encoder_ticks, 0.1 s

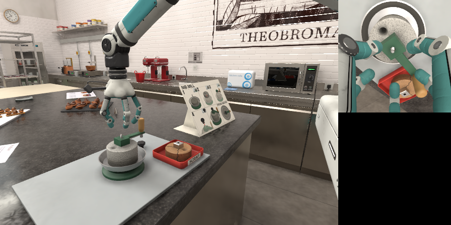R joints 1 49 74 0 57 98, 717 -9 199, 0 0 -100, -15 -99 0, 67, tips 0 -41 146, 39 -13 146, 24 34 146, -24 34 146, -39 -13 147. Torso joints 867. Camera 229 457 411, 51 -82 -27, -85 -53 -1
2058,2605,2885,2049,2698,3162,67,0,-41,146,39,-13,146,24,34,146,-24,34,146,-39,-13,147,867

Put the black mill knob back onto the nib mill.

2059,2607,2879,2048,2704,3121,63,0,-38,146,37,-12,146,23,32,146,-23,32,146,-35,-12,147,867
